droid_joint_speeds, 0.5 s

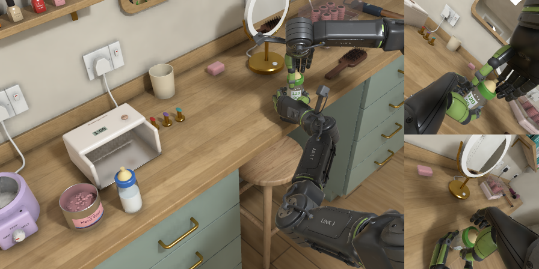R joints 92 22 -88 69 -126 99 -85, 632 -198 110, -2 -1 -100, 61 -79 0, 68, tips 15 4 124, 21 87 125, 4 88 125, -13 84 122, -28 87 109. L joints 50 -6 -69 68 -29 -46 158, 620 -196 59, 53 -82 -21, -84 -54 0, 43, tips 15 -17 124, 21 -75 125, 5 -75 126, -13 -75 122, -27 -88 110. Torso joints 318. Camera -47 652 820, 61 -45 -65, -64 -76 -8

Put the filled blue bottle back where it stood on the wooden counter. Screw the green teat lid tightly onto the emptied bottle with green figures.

[-0.05, 0.49, 0.11, 0.39, 0.38, -0.95, -1.65, 0.27, 0.001, 0.003, 0.001, 0.000, -0.003, 0.001, 0.000, -0.003, 0.001, 0.000, 0.000, 0.000, 0.000, 0.000, 0.000, 0.00, 0.00, 0.00, 0.00, 0.00, 0.00, 0.00, 0.71, 0.000, 0.000, 0.000, 0.000, 0.000, 0.000, 0.000, 0.000, 0.000, 0.000, 0.000, 0.000, 0.000, 0.000, 0.000, 0.000]
